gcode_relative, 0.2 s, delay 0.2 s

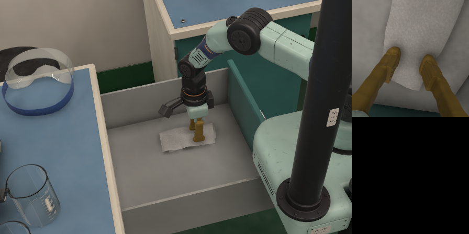R 340 227 21, 0 0 -100, 100 -3 0, 28. Camera -449 408 889, 70 -11 -71, -23 -97 -7

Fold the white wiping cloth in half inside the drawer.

G91 G1 X-0.1 Y0.1 Z-1.0
